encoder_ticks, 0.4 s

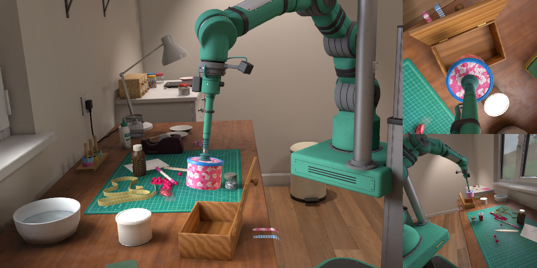R joints -89 23 16 67 -20 74 44, 67 667 194, 0 18 -98, -41 90 17, 0. Torso joints 455. Camera -751 1371 535, 74 -63 -25, -66 -75 -5
1033,2311,2234,2813,1816,2891,2551,0,455

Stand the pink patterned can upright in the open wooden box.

990,2506,2145,2633,1736,3102,2472,0,455
